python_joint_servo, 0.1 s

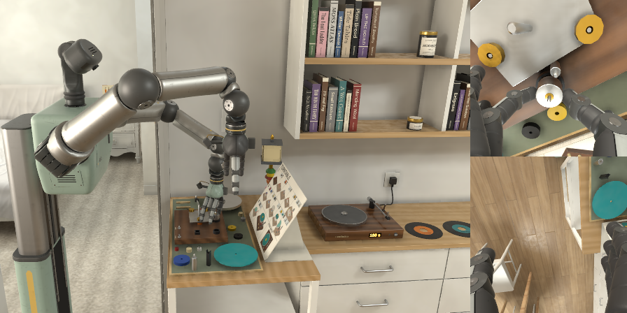R joints 133 25 -121 85 -84 38 52, 571 -199 453, 0 0 -100, 0 100 0, 126, tips 0 -75 145, 23 74 147, 0 74 147, -23 74 147. L joints 81 54 -106 90 -66 -3 4, 513 353 75, -2 -3 -100, 52 85 -4, 26, tips 0 24 145, 23 -79 145, 0 -20 146, -23 -80 145. Torso joints 829. Base. Camera 519 -1475 954, 4 95 -32, 100 -3 2
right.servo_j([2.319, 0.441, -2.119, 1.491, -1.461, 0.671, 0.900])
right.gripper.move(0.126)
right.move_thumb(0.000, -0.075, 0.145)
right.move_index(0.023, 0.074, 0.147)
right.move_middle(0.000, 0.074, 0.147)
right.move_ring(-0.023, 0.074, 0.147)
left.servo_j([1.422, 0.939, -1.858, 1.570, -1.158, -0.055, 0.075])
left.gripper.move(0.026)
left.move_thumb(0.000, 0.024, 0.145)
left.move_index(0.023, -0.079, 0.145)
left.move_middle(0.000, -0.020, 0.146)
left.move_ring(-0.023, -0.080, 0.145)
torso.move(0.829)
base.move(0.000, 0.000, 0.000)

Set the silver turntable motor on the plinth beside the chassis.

left.servo_j([1.418, 0.938, -1.858, 1.567, -1.154, -0.056, 0.072])
left.gripper.move(0.012)
left.move_thumb(0.000, 0.016, 0.143)
left.move_middle(0.000, -0.008, 0.143)
left.move_ring(-0.023, -0.079, 0.145)
